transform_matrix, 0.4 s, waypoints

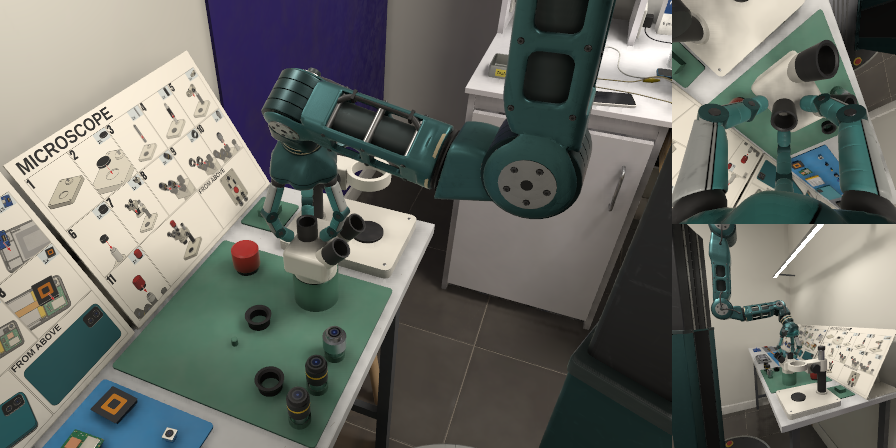R 355 23 144, 0 1 -100, -71 71 0, 44, tips 0 -30 153, 26 15 153, -26 15 153. Base. Camera -138 462 677, 55 -55 -63, -72 -69 -1
matrix: -0.707 -0.707 0.003 0.355 -0.707 0.707 0.007 0.023 -0.007 0.003 -1.000 0.144; gripper: 0.044; thumb: 0.000 -0.030 0.153; index: 0.026 0.015 0.153; middle: -0.026 0.015 0.153
base: 0.000 0.000 0.000

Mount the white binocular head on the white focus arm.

gripper: 0.030; thumb: 0.000 -0.023 0.153; index: 0.019 0.011 0.153; middle: -0.019 0.011 0.153
